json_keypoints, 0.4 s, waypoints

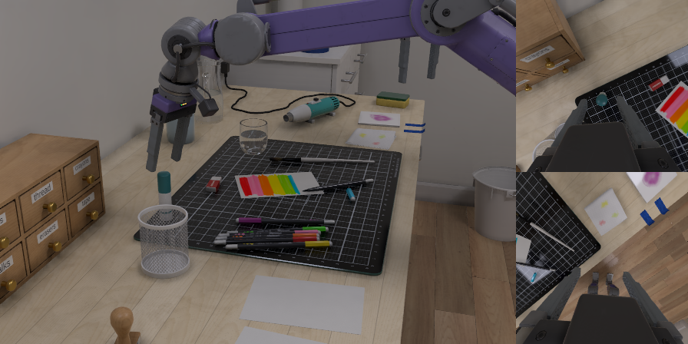R 534 55 208, 0 0 -100, 0 -100 0, 80. L 489 719 131, 25 12 -96, 42 -91 0, 56. Camera -539 1100 551, 80 -46 -38, -49 -87 1
{"right": {"points": [533.7, 55.3, 328.3, 533.7, 105.3, 208.3, 533.7, 5.3, 208.3]}, "left": {"points": [458.7, 705.4, 246.4, 504.7, 684.9, 131.1, 472.7, 753.8, 131.1]}}

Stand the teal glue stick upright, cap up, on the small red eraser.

{"right": {"points": [533.7, 55.3, 328.3, 533.7, 105.3, 208.3, 533.8, 5.3, 208.3]}, "left": {"points": [465.1, 709.4, 182.0, 511.1, 688.9, 66.6, 479.1, 757.9, 66.6]}}
